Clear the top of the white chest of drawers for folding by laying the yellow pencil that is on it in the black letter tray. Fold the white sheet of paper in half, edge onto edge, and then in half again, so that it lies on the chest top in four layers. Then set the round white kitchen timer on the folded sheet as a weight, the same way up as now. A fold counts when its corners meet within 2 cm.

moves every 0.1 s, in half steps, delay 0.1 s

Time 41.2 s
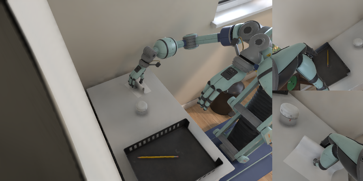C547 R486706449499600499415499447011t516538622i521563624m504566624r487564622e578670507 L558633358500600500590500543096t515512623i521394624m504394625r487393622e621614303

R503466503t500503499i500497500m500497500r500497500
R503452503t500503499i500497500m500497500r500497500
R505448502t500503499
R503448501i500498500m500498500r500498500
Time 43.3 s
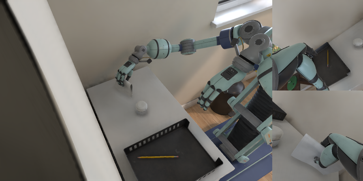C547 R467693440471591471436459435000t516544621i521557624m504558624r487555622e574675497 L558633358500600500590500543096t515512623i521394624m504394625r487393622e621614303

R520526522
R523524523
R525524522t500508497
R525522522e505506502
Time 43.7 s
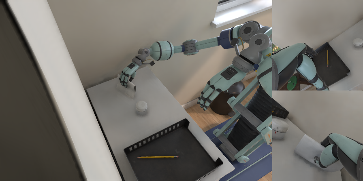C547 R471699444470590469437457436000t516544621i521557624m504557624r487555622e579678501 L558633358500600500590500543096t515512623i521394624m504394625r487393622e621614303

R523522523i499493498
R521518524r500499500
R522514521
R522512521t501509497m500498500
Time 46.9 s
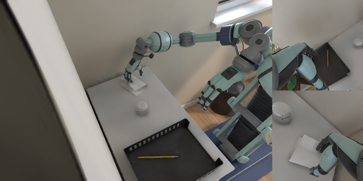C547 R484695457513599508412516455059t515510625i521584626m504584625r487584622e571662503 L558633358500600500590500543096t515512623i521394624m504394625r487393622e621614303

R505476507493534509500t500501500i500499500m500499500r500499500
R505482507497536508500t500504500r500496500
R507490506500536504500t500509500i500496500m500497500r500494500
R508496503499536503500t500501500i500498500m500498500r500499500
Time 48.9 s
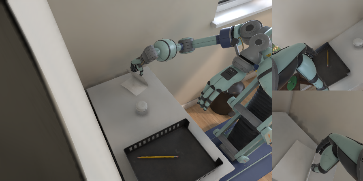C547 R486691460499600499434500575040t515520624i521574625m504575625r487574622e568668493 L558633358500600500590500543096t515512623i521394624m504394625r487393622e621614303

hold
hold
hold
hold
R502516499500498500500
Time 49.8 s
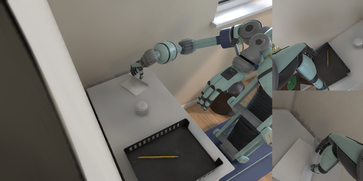C547 R486699459499600499430500572040t515519624i521574625m504574625r487575622e570671493 L558633358500600500590500543096t515512623i521394624m504394625r487393622e621614303

R503532501
R503526503
R506524504
R506522504
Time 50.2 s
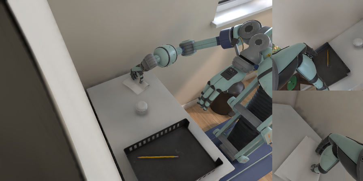C547 R486706459499600499429500571040t515519624i521574625m504574625r487575622e571673494 L558633358500600500590500543096t515512623i521394624m504394625r487393622e621614303

R506520504
hold
R505506502500498500500
R503494501
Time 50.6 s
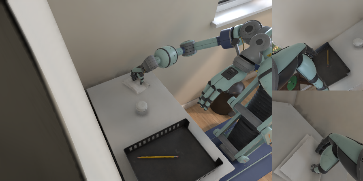C547 R486707460498600499429500570040t515519624i521575625m504574625r487575622e572674494 L558633358500600500590500543096t515512623i521394624m504394625r487393622e621614303

R503478501t499498500i500502500m500502500r500502500e483488481
R503468501t499497500i500503500m500503500r500503500e480484480
R503470501t500498500i500502500m500502500r500502500
R501478497t500496500i500504500m500504500r500504500
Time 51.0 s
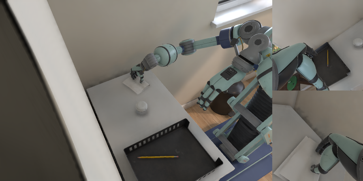C547 R486702460499600499429500570045t515517624i521577625m504577625r487577622e571671495 L558633358500600500590500543096t515512623i521394624m504394625r487393622e621614303

R498484496t500498500i500501500m500502500r500501500
R499486498t500495500i500504500m500504500r500504500
R499486498t500499500i500501500m500501500r500501500
R498486496t500496500i500504500m500504500r500504500
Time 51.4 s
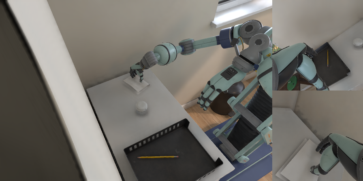C547 R485699459499600499429500570052t515513624i521580625m504580625r487581622e570670493 L558633358500600500590500543096t515512623i521394624m504394625r487393622e621614303

R499486498t500499500i500501500m500501500r500501500
R501488497t500496500i500504500m500504500r500504500
R500488496t500499500i500501500m500501500r500501500
R498488496t500496500i500504500m500504500r500504500
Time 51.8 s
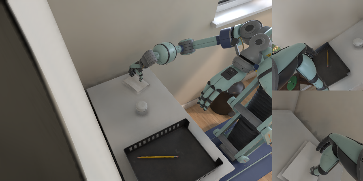C547 R484697458499600499429500570058t515511624i521583625m504583625r487584622e568669492 L558633358500600500590500543096t515512623i521394624m504394625r487393622e621614303

R499486498t500499500i500501500m500501500r500501500
R499486498t500495500i500504500m500504500r500504500
R501486497t500493500i500507500m500506500r500507500
R502490499t500490500i500510500m500510500r500510500
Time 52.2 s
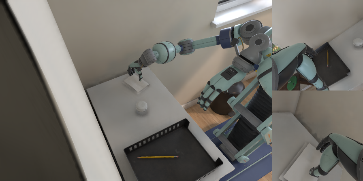C547 R483694457499600499429500570066t515506624i521588626m504587625r487588622e567668491 L558633358500600500590500543096t515512623i521394624m504394625r487393622e621614303

Rt500489500i500511500m500511500r500511500
Rt500489500m500511500r500510500
Rt501489499i500507500m500511500r500511500
Ri500508498m500508500
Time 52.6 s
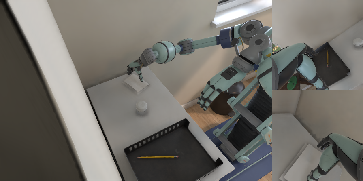C547 R483694457499600499429500570094t515492624i521600626m504602625r487602622e567668491 L558633358500600500590500543096t515512623i521394624m504394625r487393622e621614303

hold
R505500502t500502500i500498500m500497500r501498500
R509506507500502500500i499500500m500499500r501496500
R514510511500504500500t500509502i500497501m500496500r500492500
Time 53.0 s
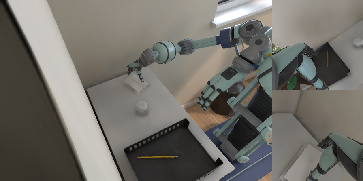C547 R484694457499600499429500571095t515491624i521599626m504603625r488603622e568668491 L558633358500600500590500543096t515512623i521394624m504394625r487393622e621614303

R515512513t500505501i500502499r500499500
R514514511500502500500t500506500i500498499m500494500r500498500
R514514511500504500500i500495499m500492500r500496500
R514512511t500504500i500495499m500494500r500494500
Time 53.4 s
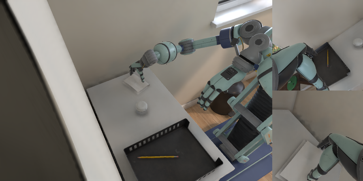C547 R486698460499600499431500573081t515499624i521594627m504596625r488598622e570670493 L558633358500600500590500543096t515512623i521394624m504394625r487393622e621614303

R515512513500502500500t500505500m500493500r500492500
R515512513500504500500t500507500i500496499m500494500r500491500
R516512513t500509500i500493499m500492500r500490500
R516512511t499511500i500490500m500491500r500489500
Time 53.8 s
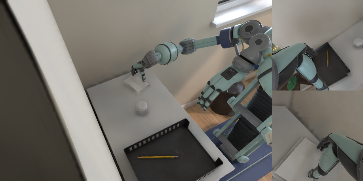C547 R489701462499600499433500574068t515505624i521588626m504589625r488588622e572671496 L558633358500600500590500543096t515512623i521394624m504394625r487393622e621614303

R513514510498502501500t500511500i500490500m500489500r500490500
R511518510498504501500t500502500i500498500m500499500r500496500
R508520508t500507500i500496500m500498500r500497500
R504522505t499500500m500498500
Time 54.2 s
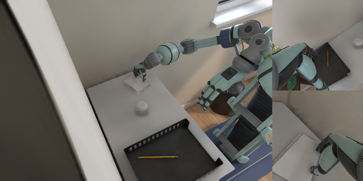C547 R490705463499600499434500575053t515514624i521581625m504583625r488580622e574673498 L558633358500600500590500543096t515512623i521394624m504394625r487393622e621614303

R503522503t500503500m500495500
R503520503t500503500i500498500m500499500r500497500
R503512501t501511498i500494499m500498499r500496500
R504508500t502517497i500491498m500496499r500496500
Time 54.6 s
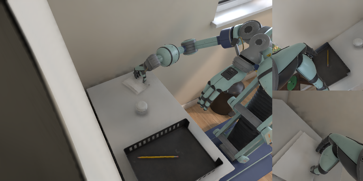C547 R490707464498600499434500575047t515516624i521577626m504579625r488576622e575674498 L558633358500600500590500543096t515512623i521394624m504394625r487393622e621614303

R503496501501500497500i500491499e483492481
R501480502t501509499r500498500e480488480
R501470502t500499501i500500501m500500501r500501500
R504470498t499492502i500504501m500500501
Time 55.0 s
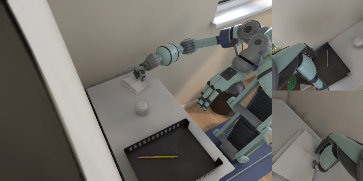C547 R490704464499600499434500575027t516530622i521569625m504576624r488574622e573672498 L557633358500600500590500543096t515512623i521394624m504394625r487393622e621614303

R504478498t499485502i500509501m500503501r500506500
R499484498t499492501i500503500m500498500r500500499
R497486499t500493500i500504500m500501500r500502500
R499486498t500498500i500501500r500499500
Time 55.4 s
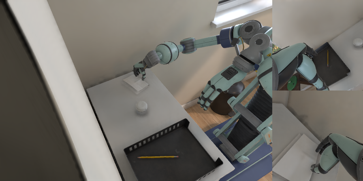C547 R489700463499600499434500575042t515519624i521575625m504576625r488576621e572671497 L558633358500600500590500543096t515512623i521394624m504394625r487393622e621614303

R501486497t500495500i500504500m500504500r500504500
R501486497t500498500i500501500m500501500r500501500
R499486498t500496500i500504500m500504500r500504500
R499486498t500499500i500501500m500501500r500501500
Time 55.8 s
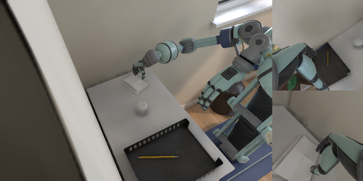C547 R489698462499600499434500575049t515515624i521579625m504579625r488579622e571670496 L558633358500600500590500543096t515512623i521394624m504394625r487393622e621614303

R499486498t500496500i500504500m500504500r500505500
R499488498t500493500i500507500m500507500r500507500
R501492497t500490500i500510500m500510500r500510500
Rt500489500i500511500m500511500r500511500
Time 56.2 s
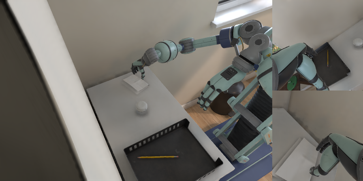C547 R488695461499600499434500575063t515508624i521586626m504586625r488587622e570669495 L558633358500600500590500543096t515512623i521394624m504394625r487393622e621614303

Rt500489500i500511500m500511500r500511500
R503500503t500489500i500511500m500511500r500511500
Rt500489499i500510499m500511500r500511500
Rt500491499i500508499m500509500r500509500
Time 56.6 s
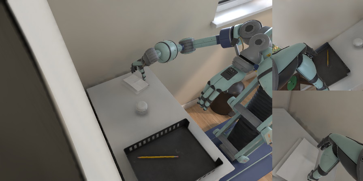C547 R488696461499600499434500575092t515494624i521601625m504601625r488601622e570669495 L558633358500600500590500543096t515512623i521394624m504394625r487393622e621614303

hold
hold
hold
R498514501
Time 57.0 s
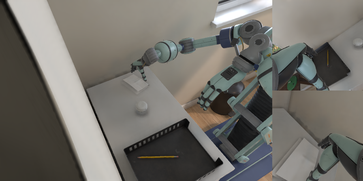C547 R488696461499600499434500575096t515488623i521604625m504606625r487607622e570669495 L558633358500600500590500543096t515512623i521394624m504394625r487393622e621614303

R494530501
R496536500
R496532502
R498524501499498503500
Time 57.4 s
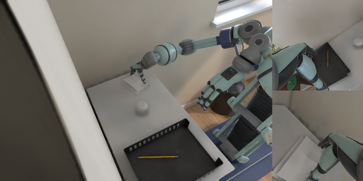C547 R486703461500600499434500575096t515488623i521604625m504606625r488607622e570672493 L558633358500600500590500543096t515512623i521394624m504394625r487393622e621614303

R503520501
R503516503500500500500
R503514501
R503510501
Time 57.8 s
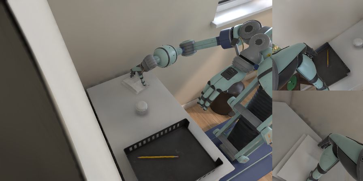C547 R486707461499600499433500575096t515488623i521604625m504606625r488607622e571673493 L558633358500600500590500543096t515512623i521394624m504394625r487393622e621614303

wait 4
Rm500501500
hold
hold
R503504501t500501500i500501500m500499500r500499500
R501506502i500499500m500498500
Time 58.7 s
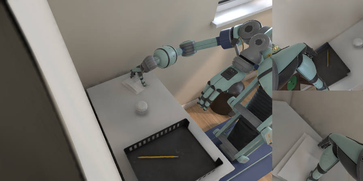C547 R486707461499600499433500575096t515489623i521604625m504606625r488606622e571674493 L558633358500600500590500543096t515512623i521394624m504394625r487393622e621614303

R503508501t500505501i500496501m500496500r500496500
Rt500511503i500492502m500494501r500493500
Rt500512503i500492501m500493501r500491500
Rt501509502i500494501
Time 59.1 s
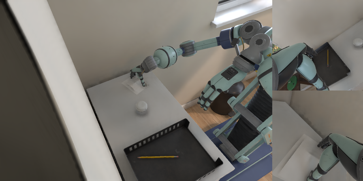C547 R486707461498600500433499575091t514494625i521597626m504604625r488599622e571674493 L558633358500600500590500543096t515512623i521394624m504394625r487393622e621614303

Rt501505501i500499500m500496500r500498500
Rt501498499i500503499m500498500r500503500
Rt500499500r500501500
R505508502t501507501i500498500m501496501r500497500
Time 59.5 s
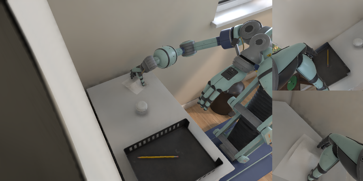C547 R486708461499600499433500575089t515495625i521597626m504602625r488598622e571674493 L558633358500600500590500543096t515512623i521394624m504394625r487393622e621614303

Rt501515502i500492501m501494501
Rt501516502m500493501
Rt500515501i500493501
Rt500513500i500495500m500495500r500498500
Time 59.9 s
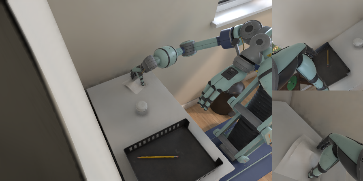C547 R486707461499600499433500574074t515505626i521590627m504597625r488595622e571674493 L558633358500600500590500543096t515512623i521394624m504394625r487393622e621614303

hold
Rt501509500i500496500m500496500r500497500
Rt501508499i500496500m500496500r500496500
Rt501504499i500498499m500497500r500496500
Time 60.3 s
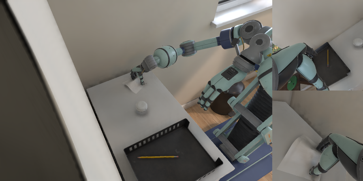C547 R486707461499600498433501575064t515511626i521587627m504593625r488591622e571674493 L558633358500600500590500543096t515512623i521394624m504394625r487393622e621614303

Rt501500499i500499499r500497500
Ri500498499m500497500r500495500
Rm500496500r500493500
Ri500498500m500496500
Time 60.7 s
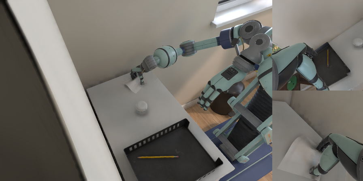C547 R486707461499600499433500575062t515511625i521585625m504590625r488585622e571674493 L558633358500600500590500543096t515512623i521394624m504394625r487393622e621614303

R504508500t500499499i500501500r500499500
Rt500495499i500504500m500500501r500505500
Rt500493500i500506500m500501501r500508500
Rt500493500m500502500
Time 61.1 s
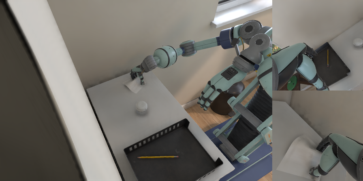C547 R486707461499600499433500575069t515505624i521589625m504589625r488589622e571674493 L558633358500600500590500543096t515512623i521394624m504394625r487393622e621614303

Rt500495500i500503500
Rt500502500i500498500m500498500r500498500
Ri500499500m500499501r500495500
R503504501t500508500i500497500m500498500r500494500
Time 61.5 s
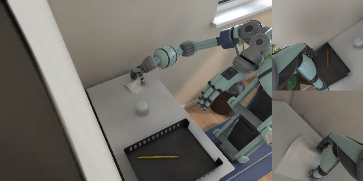C547 R486707461499600499433500575071t515503624i521589625m504589625r488588622e571674493 L558633358500600500590500543096t515512623i521394624m504394625r487393622e621614303

Rt501513500i500494500m500496500
Rt501513500i500493500
Rt501512500i500493500m500495500r500497500
Rt501510499i500493500m500494500r500495500
